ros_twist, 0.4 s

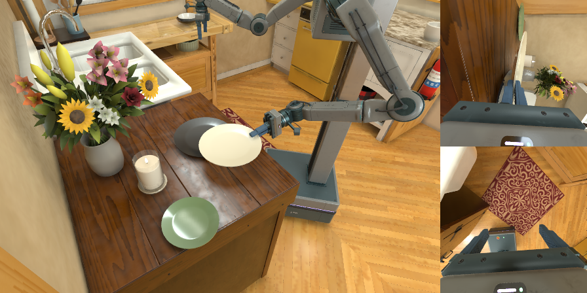R 725 -239 1084, 0 0 -100, 0 -100 0, 110. L 321 509 981, 75 62 -23, 19 14 97, 4. Camera 277 1290 1646, 16 -71 -68, -98 -22 -1

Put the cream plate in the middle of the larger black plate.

right_twist: {linear: {x: 0.000, y: 0.000, z: 0.000}, angular: {x: 0.00, y: 0.00, z: 0.00}}
right_gripper: {position: 0.110}
left_twist: {linear: {x: 0.171, y: -0.073, z: 0.001}, angular: {x: -0.04, y: 0.07, z: -0.67}}
left_gripper: {position: 0.000}
